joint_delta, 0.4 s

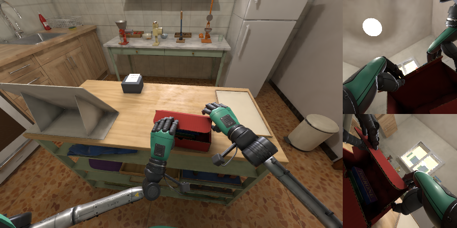R joints 9 40 -27 126 4 -31 20, 509 -100 953, 67 15 -73, 59 49 64, 49, tips 15 15 124, 21 79 126, 4 79 125, -13 80 122, -27 82 109. L joints 15 36 -62 112 -105 -61 119, 449 35 978, 97 -21 -10, -10 1 -99, 0, tips 15 -42 124, 21 -54 125, 4 -55 126, -13 -55 123, -27 -56 109. Torso joints 281. Base. Head 6 39. Camera 122 9 1340, 72 8 -69, 11 -99 -1

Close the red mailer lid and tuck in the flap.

R469484510494457537498499t502500500m500499500 L494497496491499496506500t504474487i499511496m501509496r501507497l500500500 B500500500 E499500
